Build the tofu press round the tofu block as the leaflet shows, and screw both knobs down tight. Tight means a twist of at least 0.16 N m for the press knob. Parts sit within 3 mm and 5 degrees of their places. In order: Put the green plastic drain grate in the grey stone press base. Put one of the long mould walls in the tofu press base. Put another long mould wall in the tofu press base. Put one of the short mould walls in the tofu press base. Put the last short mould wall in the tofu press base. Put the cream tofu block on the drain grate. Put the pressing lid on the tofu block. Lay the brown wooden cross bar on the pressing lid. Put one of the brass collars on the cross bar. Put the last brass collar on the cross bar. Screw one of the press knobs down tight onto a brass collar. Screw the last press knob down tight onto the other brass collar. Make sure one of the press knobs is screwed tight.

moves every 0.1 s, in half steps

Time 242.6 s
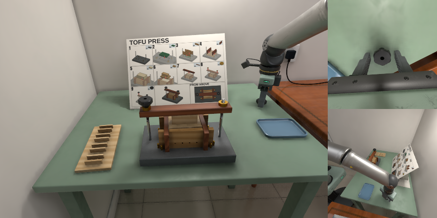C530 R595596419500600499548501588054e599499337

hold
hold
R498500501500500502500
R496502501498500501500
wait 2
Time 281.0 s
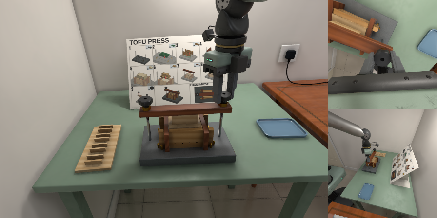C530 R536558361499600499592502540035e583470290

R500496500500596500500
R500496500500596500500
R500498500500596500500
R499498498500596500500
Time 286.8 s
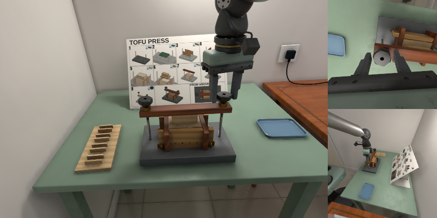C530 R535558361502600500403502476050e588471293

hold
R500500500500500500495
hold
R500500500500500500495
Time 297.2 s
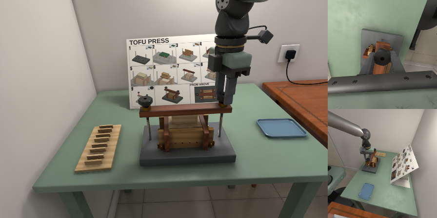C530 R536558360499600501526501403034e581470288

hold
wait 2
R500500498500502500500
R500498498500504500500
hold
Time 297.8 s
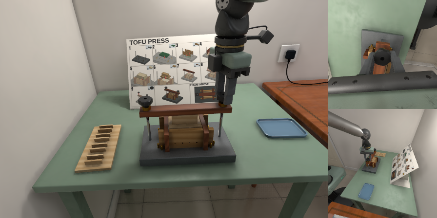C530 R536558360499600501524502403034e581470288

R500500500
R500500500500502500500
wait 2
R500500500500502500500
R500500498500504500500
hold
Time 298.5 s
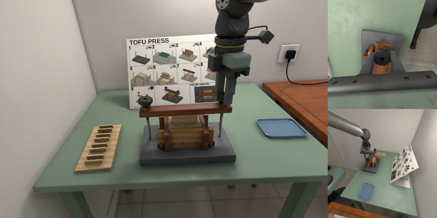C530 R536558360499600501523501403034e581470288

R500500498500504500500
hold
hold
hold
R500500498500502500500
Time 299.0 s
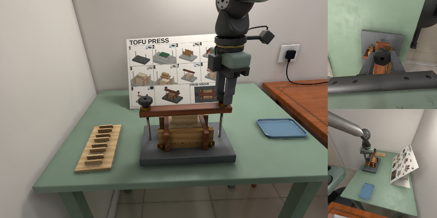C530 R536558360499600501522502402034e581470288

R500500498500504500500
R500500498500506500500
R500500498500506500500
R500500500500506500500
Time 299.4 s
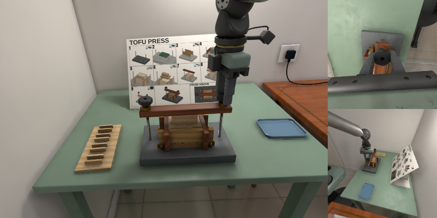C530 R535558360499600501519502402034e581470288

R500500500500506500500
R502500500500506500500
R502500500500506500500
R500500500500506500500
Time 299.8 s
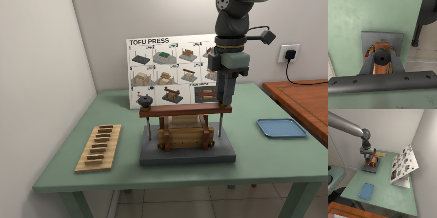C530 R535558360499600501516501401034e581470288

R500500500500506500500
R500500498500506500500
R500500498500506500500
R500500498500506500500
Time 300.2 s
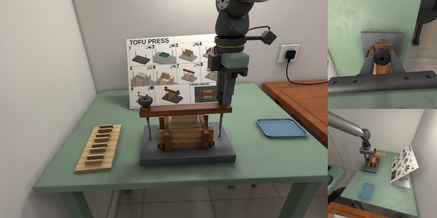C530 R535558360499600501512502401034e581470288

R500498498500506500500
hold
hold
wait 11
R500498498500502500520
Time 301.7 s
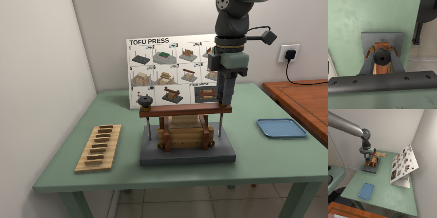C530 R535558360499600501511502401034e581470288

hold
hold
R500500500
hold
hold
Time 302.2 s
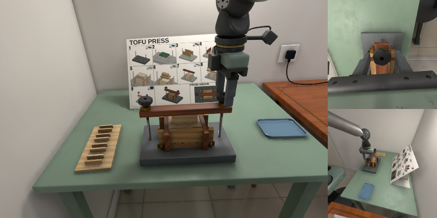C530 R535558360499600502510502400054e581470288

R500492500
R500482500
R500466502500498500500
R496456501500494500500
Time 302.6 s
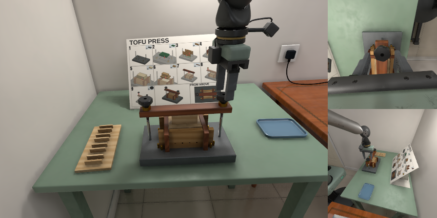C530 R535553360499600501511502401054e581470287

R484456500500492500500
R467464498499490498500
R447480500499486498500
R430494500500484500500
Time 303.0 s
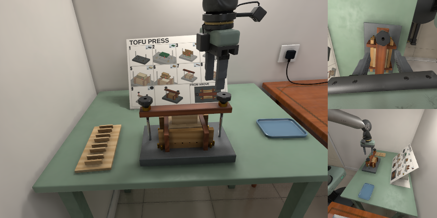C530 R526546360500600501520501402054e579471288

R420500500500482500500
R418500497500482500500
R420502500500484502500
R423502502500482502500
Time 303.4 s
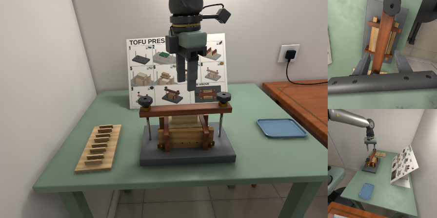C530 R508546360500600501533501406054e571474295

R423502504500482500500
R421500504502484500500
R419500501500482500500
R424502499500482500500
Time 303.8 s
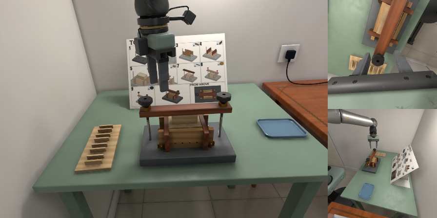C530 R491546360500600501546500411054e561480303

R441518498500486502500
R460532497500490502500
R481544502500494500500
R493546503502496500500
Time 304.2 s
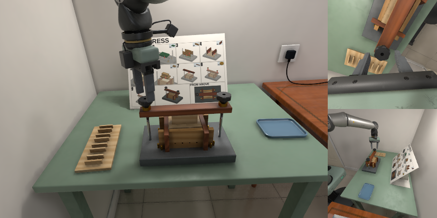C530 R483554360500600501552501415054e555485306

R500536502
R502522500500498500500
R501510502
hold
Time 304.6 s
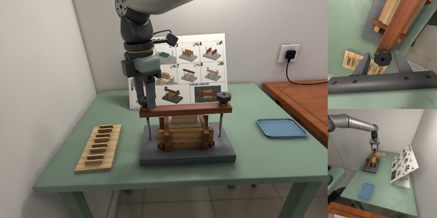C530 R484558361500600501553501415054e554486307

R500500500
hold
hold
R499500498
R499500496
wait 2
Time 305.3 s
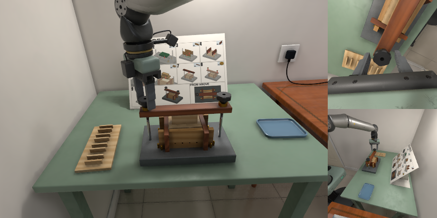C530 R484558360500600501553501415054e554486307

R498500500500500500460
R498500500500500500460
R500500500500500500460
R502500500500500500490
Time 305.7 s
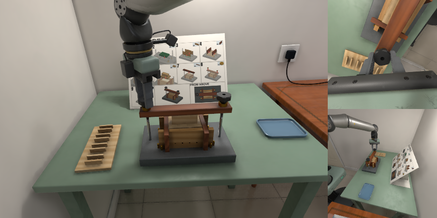C530 R483558360500600501553501415034e554486307

R502500500500500500490
R502500500500500500490
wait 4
R502500500500502500500
R502500500500504500500
R502500500500506500500
R500500500500508500500
R500500500500510500500
hold
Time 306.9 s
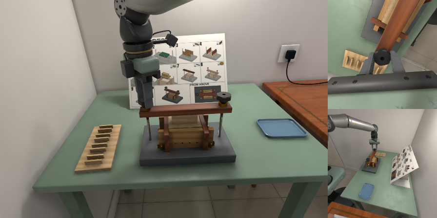C530 R483558360499600501552501415034e554486307

R500500502500510500500
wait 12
R500500502500508500526
hold
hold
hold
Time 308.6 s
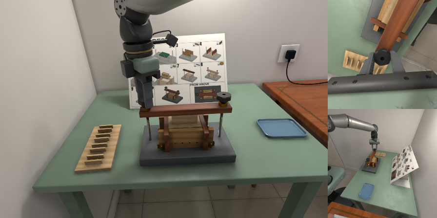C530 R483558360500600501551501414034e554486307

hold
hold
R500500498
hold
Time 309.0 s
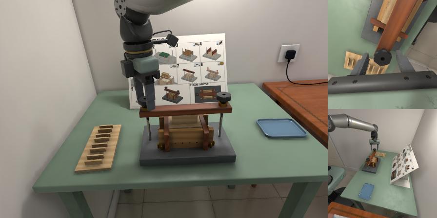C530 R483558360500600501549501413060e554486307

hold
hold
R498492500
R498484500
R500474498
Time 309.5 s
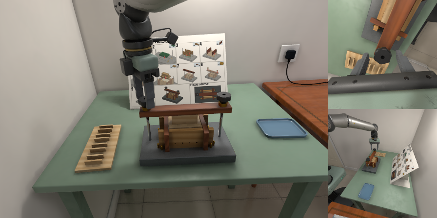C530 R483556360500600501548501412060e554486306

R500462498
R503448497
R508440494500500500520
R516440485
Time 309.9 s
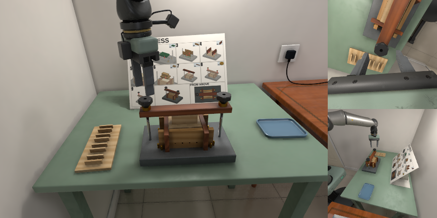C530 R484546359499600501548501412066e555484304

R526448475
R537452466
R542456461
R540456460
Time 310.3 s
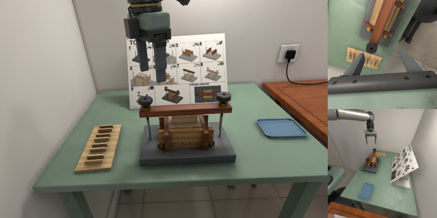C530 R491535352499600501548501412080e563478297

R537458464
R534464469
R528470476
R520480484
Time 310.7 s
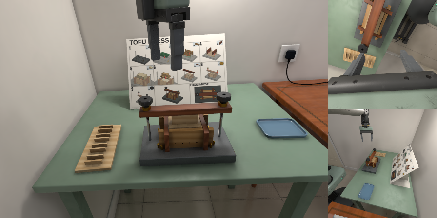C530 R499526345499600501548501412080e570473290

R512488493
R507494497
hold
R500500500
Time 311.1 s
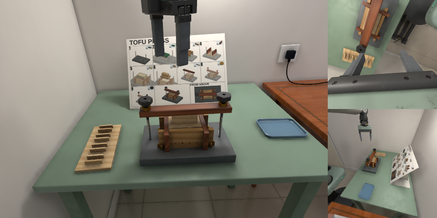C530 R501525344499600501548501412080e571472288

hold
hold
hold
hold
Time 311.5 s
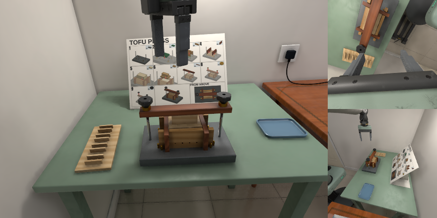C530 R501525344500600501548501412080e571472288

hold
hold
hold
hold
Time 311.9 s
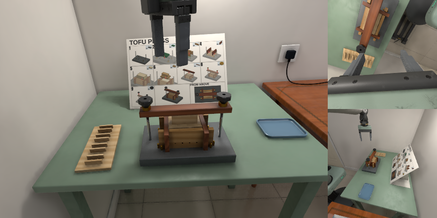C530 R501525344500600501548501412080e571472288

done
